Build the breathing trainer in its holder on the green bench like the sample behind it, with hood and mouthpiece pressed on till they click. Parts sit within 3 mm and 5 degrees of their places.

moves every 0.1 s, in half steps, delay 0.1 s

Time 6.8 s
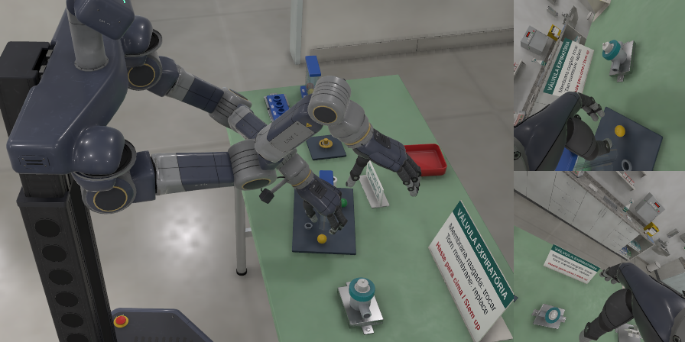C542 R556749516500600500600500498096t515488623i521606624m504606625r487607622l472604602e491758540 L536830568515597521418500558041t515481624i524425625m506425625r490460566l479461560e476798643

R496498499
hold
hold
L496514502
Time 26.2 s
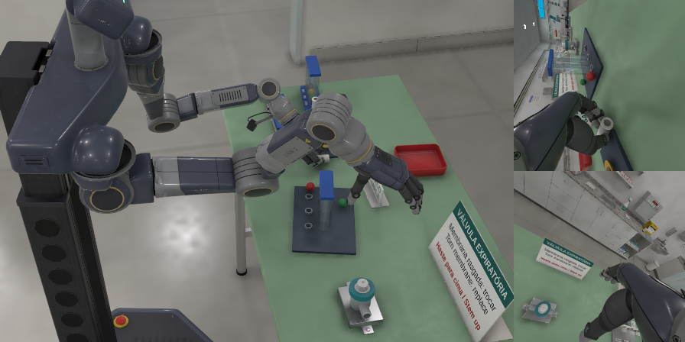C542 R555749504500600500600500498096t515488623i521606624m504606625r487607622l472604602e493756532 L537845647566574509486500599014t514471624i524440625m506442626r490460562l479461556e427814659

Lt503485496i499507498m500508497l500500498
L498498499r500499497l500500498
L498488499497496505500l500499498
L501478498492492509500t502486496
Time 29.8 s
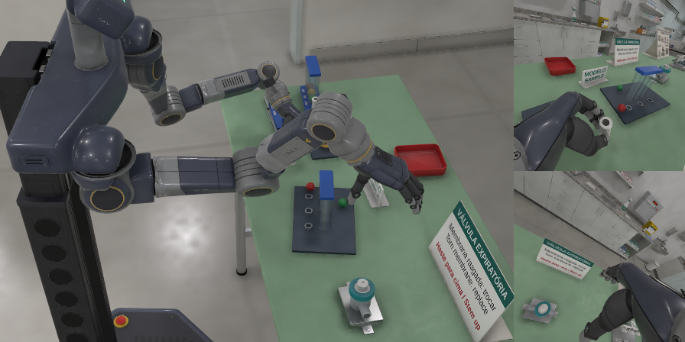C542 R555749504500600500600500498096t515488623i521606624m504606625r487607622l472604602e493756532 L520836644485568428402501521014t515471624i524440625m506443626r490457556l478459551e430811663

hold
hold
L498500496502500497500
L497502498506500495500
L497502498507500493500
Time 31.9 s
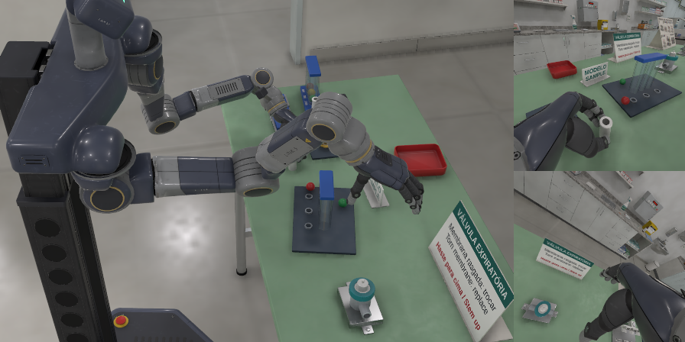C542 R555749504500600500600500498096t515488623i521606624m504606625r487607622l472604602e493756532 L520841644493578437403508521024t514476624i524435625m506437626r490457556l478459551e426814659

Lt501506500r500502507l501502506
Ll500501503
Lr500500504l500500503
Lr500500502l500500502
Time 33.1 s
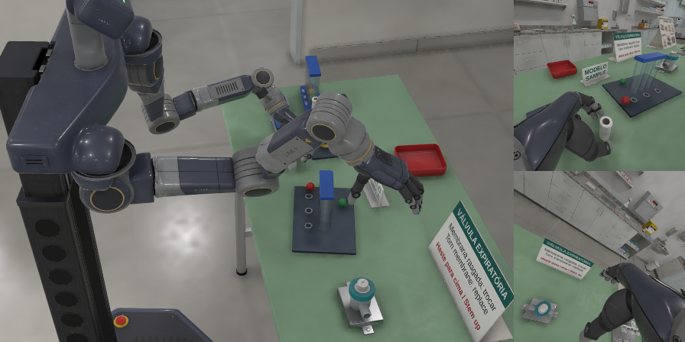C542 R555749504500600500600500498096t515488623i521606624m504606625r487607622l472604602e493756532 L520841644493578438403508521046t515484624i524423625m506423625r490459566l478460559e426814659

L496496495519502496500
L496496492525502495500
L496496492529502496500e490500500
L497496491532502496500e492500502
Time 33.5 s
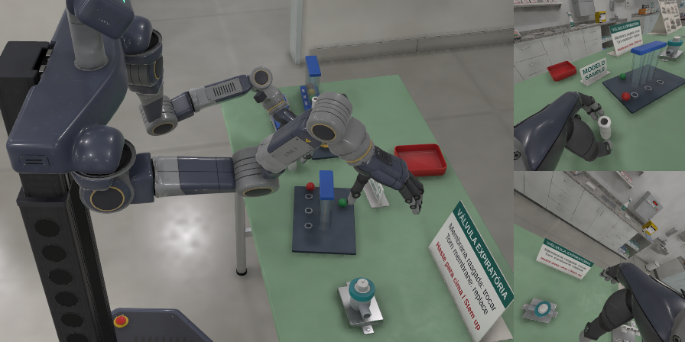C542 R555749504500600500600500498096t515488623i521606624m504606625r487607622l472604602e493756532 L519841644494587452403507524046t515484624i524423625m506423625r490460566l479461560e425815658

L496496492532502496500e494502498
L495496489532502496500e496502495
L497496491532502496500
L497496491532502496500
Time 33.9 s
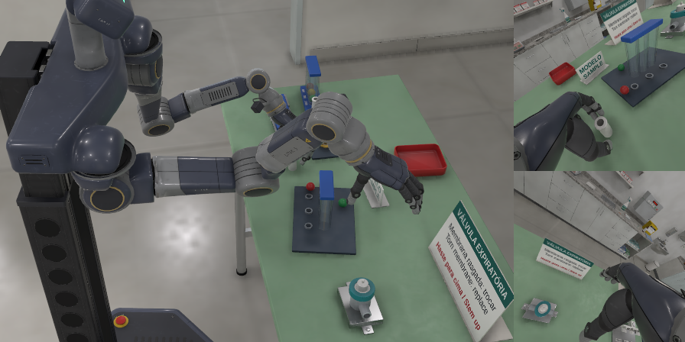C542 R555749504500600500600500498096t515488623i521606624m504606625r487607622l472604602e493756532 L519841643497597475404503527046t515484624i524423625m506423625r490460566l479461560e423815657

L497496491529502496500
L497496491525502495500t500496500i500504500m500504500
L497496493519502496500t500495500i500505500m500505500
L498498496514500497500t500495500i500505500m500505500
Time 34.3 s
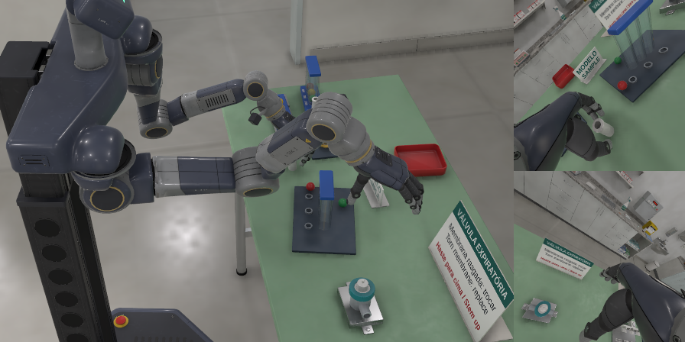C542 R555749504500600500600500498096t515488623i521606624m504606625r487607622l472604602e493756532 L519840642499600495404501528041t515482624i524425625m506425625r490460566l479461560e422816655

L497500498508500498500t500496500i500505500m500505500
Lt500496500i500505500m500505500
L498500499t500496500i500505500m500505500
L498500499t500496500i500505500m500505500
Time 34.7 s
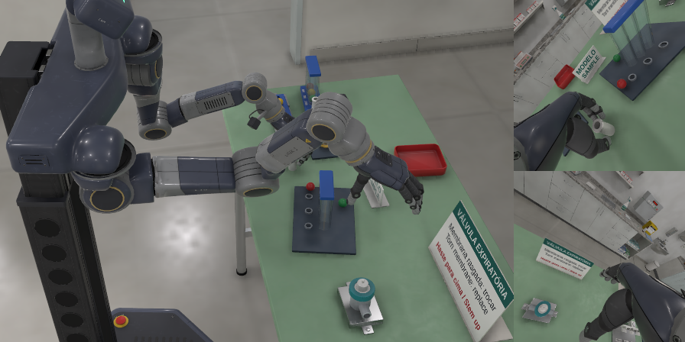C542 R555749504500600500600500498096t515488623i521606624m504606625r487607622l472604602e493756532 L519840642500600500404500528031t515477624i524431625m506431625r490460566l479461560e422816654

Lt500495500i500505500m500505500
Lt500495500i500505500m500505500
Lt500495500i500506500m500505500
Lt500495500i500506500m500505500
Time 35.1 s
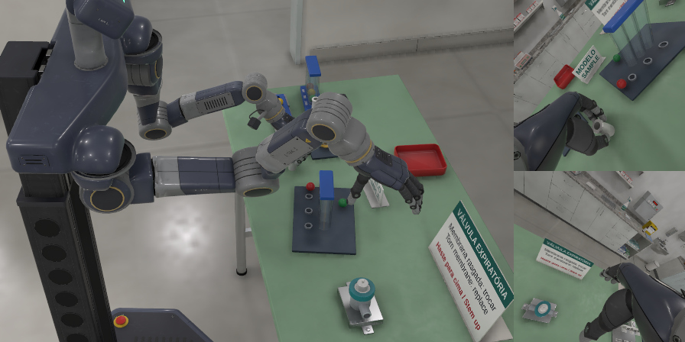C542 R555749504500600500600500498096t515488623i521606624m504606625r487607622l472604602e493756532 L519841642500600500404500528018t515471625i524438626m506438625r490460566l479461560e422816654

L497490501t500499500i500501500m500501500
L498472503t500493498i499503499m500502499r500500499l500500499
L497462522500502500500t501487496i498505498m500504498r500500497l500500497
L494462547500506500500t501484495i498507497m500506497l501500497e508476545
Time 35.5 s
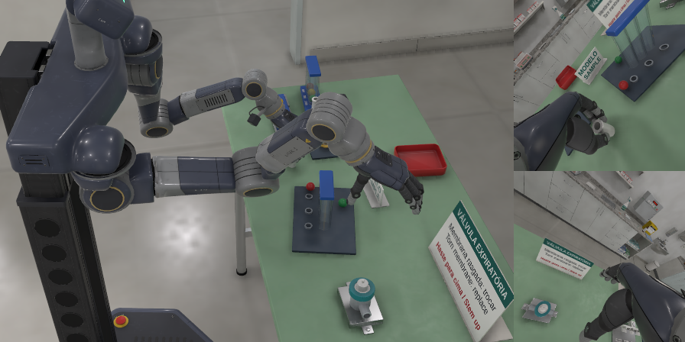C542 R555749504500600500600500498096t515488623i521606624m504606625r487607622l472604602e493756532 L519837643500600500404500529015t515470625i524439626m506439626r490460566l479461559e423816656

L491468569500508500500t501486496i499508497r500500497e502470550
L491472584500510500500t501486496i499510497m500508497r500500497l501499497
L491476591500510500500r500500497
L489476592500510500500i498509497r500500497l500500498
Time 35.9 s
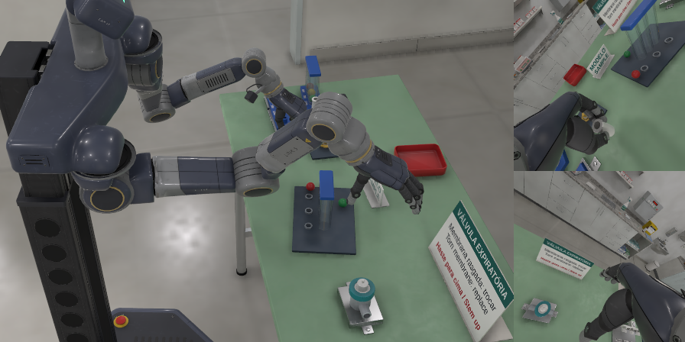C542 R555749504500600500600500498096t515488623i521606624m504606625r487607622l472604602e493756532 L518830659500600501406500535013t516469624i525440626m506440625r490460562l479461555e423810665

L488476591500510500500r500500497l500500498
L489478590500510500500
L489484582500510500500r500499497l500499498e505464538
L491494572500508500500e506468531
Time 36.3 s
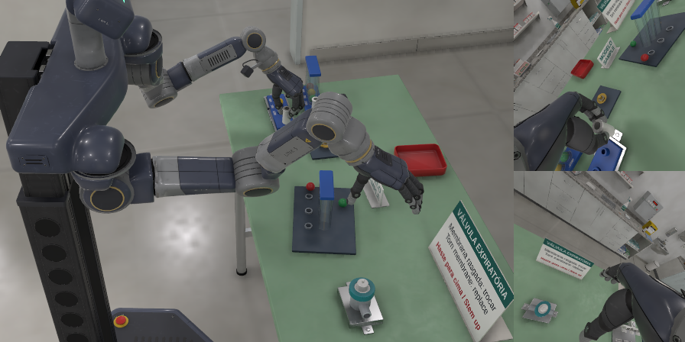C542 R555749504500600500600500498096t515488623i521606624m504606625r487607622l472604602e493756532 L515826679500600500409500542013t516469624i524441625m506440625r490460559l479460553e424803674

L492508553502506501500
L496522527r499499499l500499499
L500522507
L498512499
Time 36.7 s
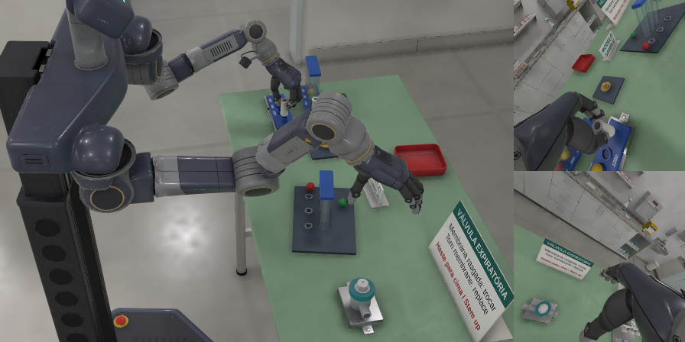C542 R555749504500600500600500498096t515488623i521606624m504606625r487607622l472604602e493756532 L515829689499600501411499545013t516469624i524441625m506440625r490458557l478459551e424799678

Lr500498499l500499500
hold
hold
L498500499499500497500
L498504499497500493500
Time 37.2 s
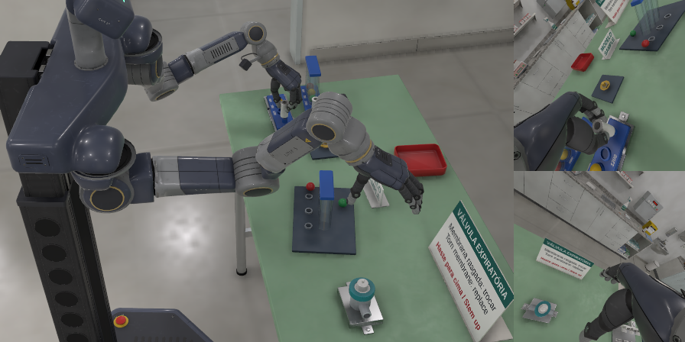C542 R555749504500600500600500498096t515488623i521606624m504606625r487607622l472604602e493756532 L514830689499600501411499545013t516469624i524441625m506440625r490457556l478458551e424800677

L498510499
L498512499
L498512499
L499512497
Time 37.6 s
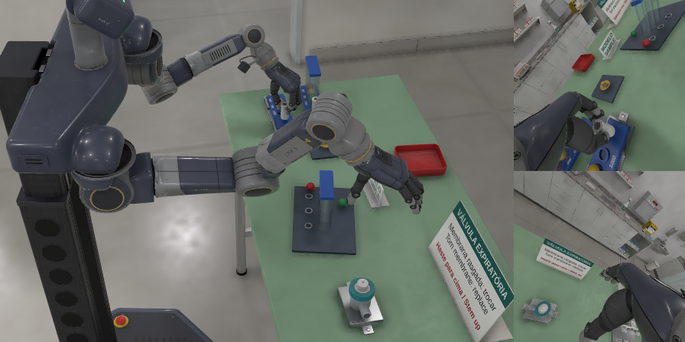C542 R555749504500600500600500498096t515488623i521606624m504606625r487607622l472604602e493756532 L515832690502600500411502545013t516469624i524441625m506440625r490457556l478458551e423801676

hold
L498504499
L498502499
hold
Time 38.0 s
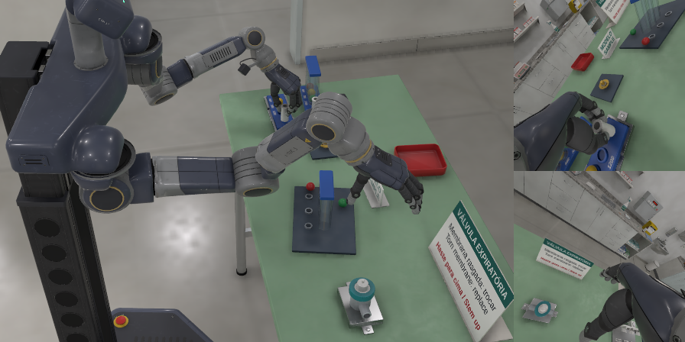C542 R555749504500600500600500498096t515488623i521606624m504606625r487607622l472604602e493756532 L515833689502600500411502545013t516469624i524441625m506440625r490457556l478458551e424802675

hold
L498506499
L498514499
L498516499
